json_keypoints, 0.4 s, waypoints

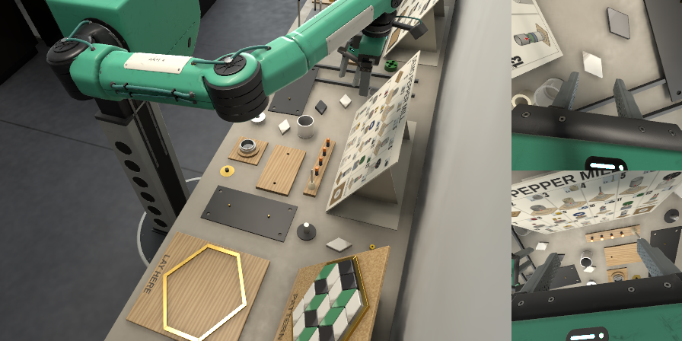R 657 44 330, 0 0 -100, 0 -100 0, 110. L 559 315 97, -12 -17 -98, -86 52 2, 50. Base. Camera 764 -790 975, -31 57 -77, 92 37 -10
{"right": {"points": [657.5, 44.5, 449.5, 657.3, 109.2, 329.4, 657.2, -20.8, 329.7]}, "left": {"points": [573.4, 334.7, 214.8, 528.7, 333.0, 98.1, 588.4, 296.7, 96.6]}, "base": [0.0, 0.0, 0.000]}

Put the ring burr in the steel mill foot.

{"right": {"points": [657.2, 44.5, 449.6, 657.0, 109.3, 329.5, 656.9, -20.7, 329.7]}, "left": {"points": [652.1, 388.3, 205.7, 609.3, 390.6, 88.4, 664.0, 347.1, 88.3]}}
